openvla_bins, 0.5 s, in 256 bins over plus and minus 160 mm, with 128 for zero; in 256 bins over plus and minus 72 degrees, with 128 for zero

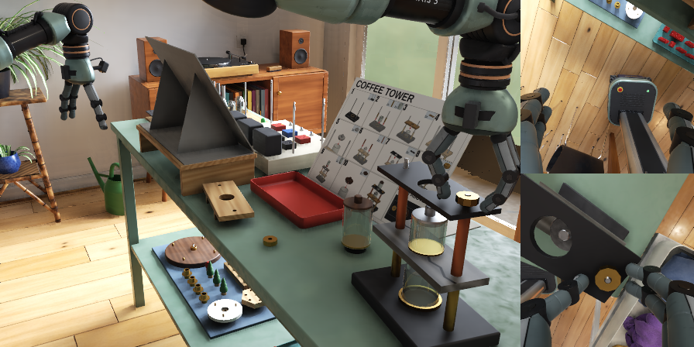R 280 27 716, 0 93 36, 81 21 -55, 42, tips 0 -30 145, 12 29 146, -12 29 147. L -428 -134 1291, 0 93 36, 77 22 -59, 126, tips 0 75 145, 12 -74 147, -12 -74 147. Base. Camera 525, 0 -93 -36

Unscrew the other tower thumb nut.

129 128 129 128 226 165 86 128 128 128 128 128 128 128 128 128 128 128 128 128 128 128 255 128 128 128 128 128 128 128 128 128 128 128 128
